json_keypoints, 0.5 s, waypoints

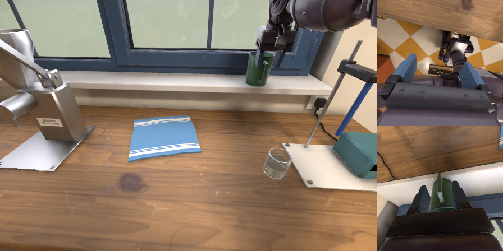R 875 -214 1130, 14 0 -99, 0 100 0, 50. L 403 321 1302, 1 0 -100, 1 -100 0, 94. Head 4 34. Camera 261 6 1281, 82 6 -56, 7 -100 0
{"right": {"points": [857.9, -214.9, 1249.2, 874.6, -249.3, 1130.3, 874.4, -179.7, 1130.5]}, "left": {"points": [402.0, 320.8, 1422.2, 403.6, 263.9, 1302.2, 402.5, 377.9, 1302.3]}, "head": [0.074, 0.600]}

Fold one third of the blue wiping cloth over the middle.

{"right": {"points": [821.8, -185.2, 1252.0, 843.2, -213.3, 1132.5, 812.6, -154.2, 1131.7]}, "left": {"points": [427.4, 306.3, 1375.1, 439.0, 256.5, 1255.2, 435.0, 358.2, 1255.7]}}
